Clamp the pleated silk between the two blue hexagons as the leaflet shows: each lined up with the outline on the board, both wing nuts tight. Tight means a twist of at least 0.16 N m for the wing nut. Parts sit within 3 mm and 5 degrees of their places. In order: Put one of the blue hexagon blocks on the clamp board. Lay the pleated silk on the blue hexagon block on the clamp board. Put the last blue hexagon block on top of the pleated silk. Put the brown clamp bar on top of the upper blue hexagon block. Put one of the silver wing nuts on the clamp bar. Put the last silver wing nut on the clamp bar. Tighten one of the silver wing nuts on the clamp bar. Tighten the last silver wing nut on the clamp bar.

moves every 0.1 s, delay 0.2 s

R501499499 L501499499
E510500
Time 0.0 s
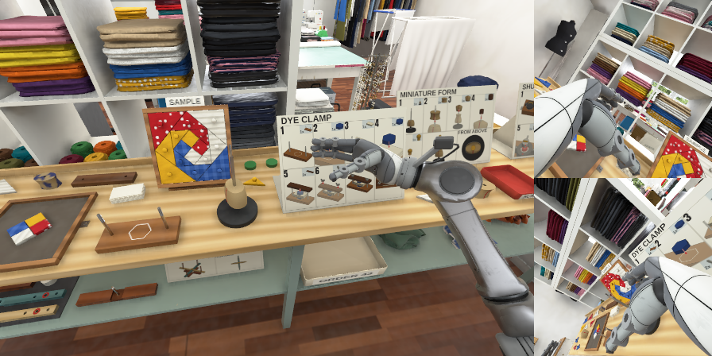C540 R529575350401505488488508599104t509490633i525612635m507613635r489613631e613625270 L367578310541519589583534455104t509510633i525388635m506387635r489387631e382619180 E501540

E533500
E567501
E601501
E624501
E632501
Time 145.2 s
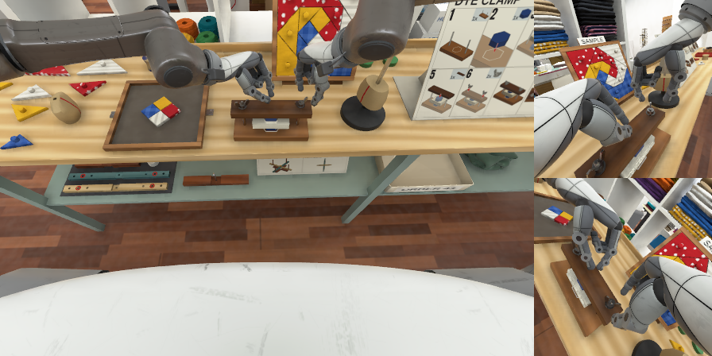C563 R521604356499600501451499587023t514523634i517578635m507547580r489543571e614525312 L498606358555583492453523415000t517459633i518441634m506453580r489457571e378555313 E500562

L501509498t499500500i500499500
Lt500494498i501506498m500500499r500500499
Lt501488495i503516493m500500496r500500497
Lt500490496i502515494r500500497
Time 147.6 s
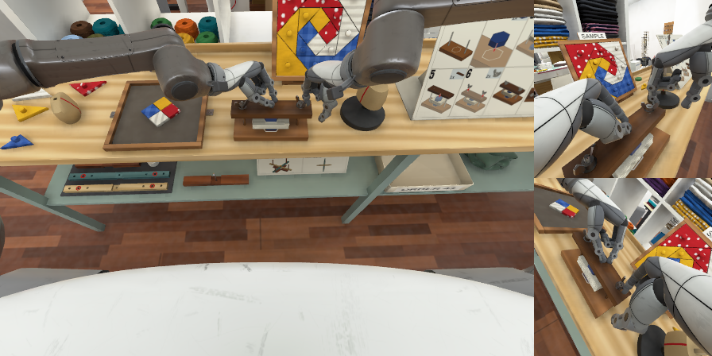C562 R525608348500600500451500587025t514523634i515582636m507547580r489543571e617526310 L499611359558581492454525415000t518455633i518439636m506453580r489457571e378560313 E500562

R483500514i501499500 Lt496523504
R492500519i501502500
R502500521i500505500 Lt496524504
R511500517i500507501 Lt496525503
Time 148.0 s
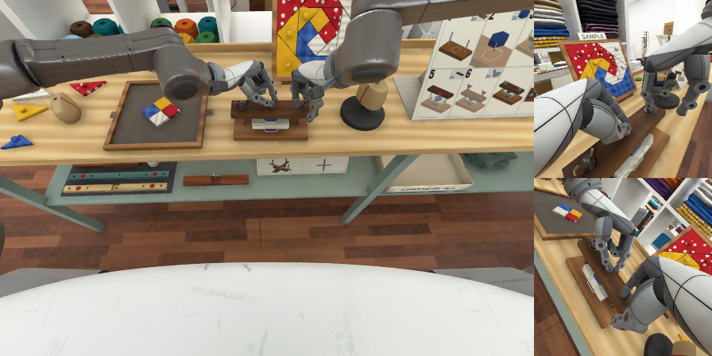C562 R517608351500600499451500587020t514523634i517572635m507547580r489543571e610527316 L499611359558581493454525415000t518456634i518439636m506453580r489457571e378560313 E500562

R518500511i499507501 Lt496526503
R521500502i499506500
R521500493i499503500e514495487 Lt496526504
R515499485i499501500e511495489
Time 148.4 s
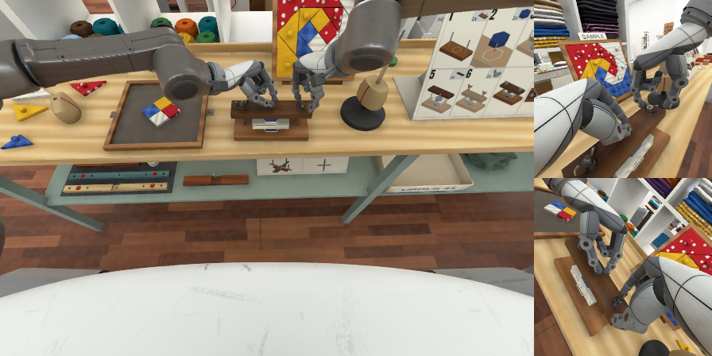C562 R522608357500600499451501587024t514523634i517579636m507547580r489543571e614527312 L499610359558581493454525415000t517457633i518439636m506453580r489457571e378560313 E500562

R507499479i499498500 Lt496526504
R497500479i499496499 Lt495527504
R489500482i500494499
R482499488i501493499
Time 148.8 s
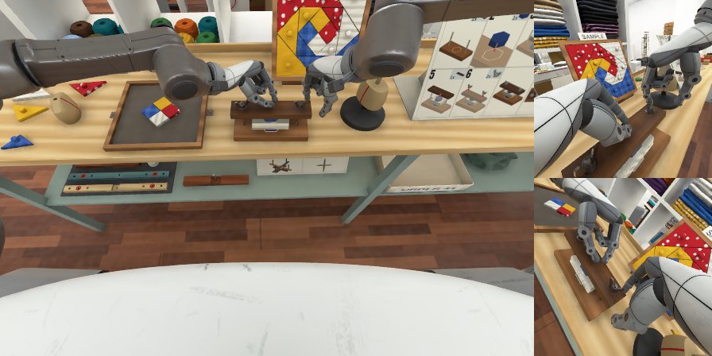C562 R526608352500600500451500587027t514523634i516585636m507547580r489543571e618526309 L499610359558581493454525415000t517458633i518439636m506453580r489457571e378560313 E500562

R478499496
R478499504i502494500
R481500511500499500500
R490500518i501500501
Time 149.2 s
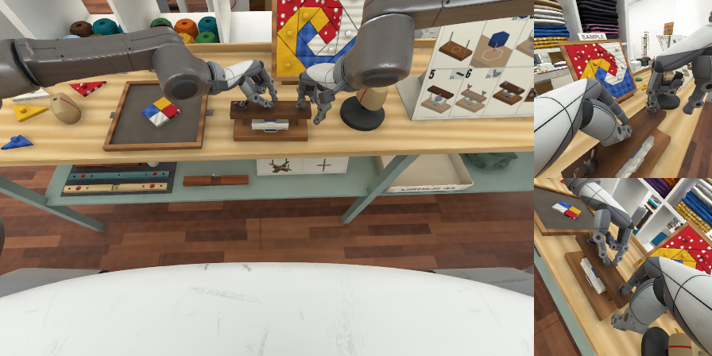C562 R521608348500600500452500588024t514523634i515580635m507547580r489543571e614526312 L499610359558581493454525415000t517459634i518439636m506453580r489457571e378560313 E500562

R500500521i500504501
R510500517i499506501
R518501512i499507501
R521500503i499506501 Lt496525504
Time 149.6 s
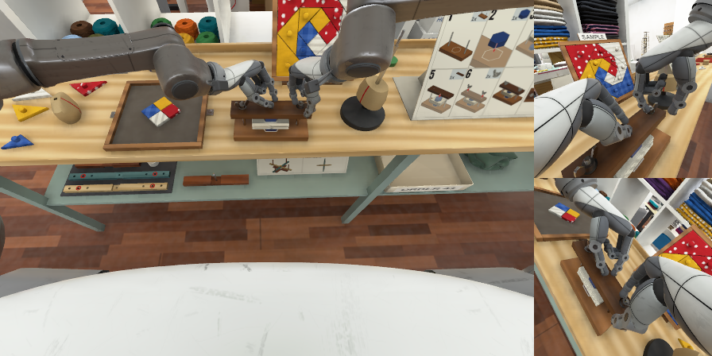C562 R517608354500600500451500587021t514523634i518572635m507547580r489543571e610527316 L499610359558581493454525415000t517459634i518439636m506453580r489457571e378560313 E500562

R521500494i499504501
R515499486i499501500 Lt496525503
R508500481i499498500
R498500480i499496499
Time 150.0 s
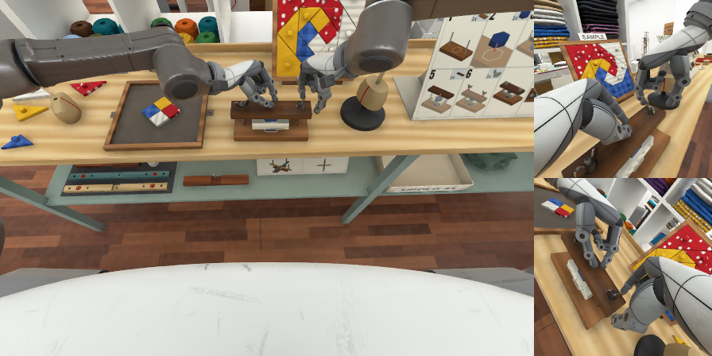C562 R524608356500600500451500587026t514523634i517582636m507547580r489543571e616527311 L499610359558581493454525415000t517459635i518439636m506453580r489457571e378560313 E500562

R490500481i500494499
R483500487i501493499e487499511
R478500494i501493499 Lt496524503
R478499504i502493499
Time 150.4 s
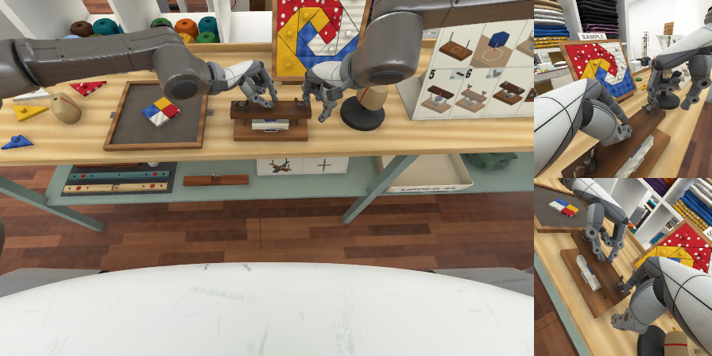C562 R525609349500600500451500587026t514523634i515583636m507547580r489543571e617527309 L499610359558581493454525415000t517459634i518439636m506453580r489457571e378560313 E500562

R481500512 Lt496523503
R490500518
R500501520i500504501 Lt496523504
R510500517i500506502
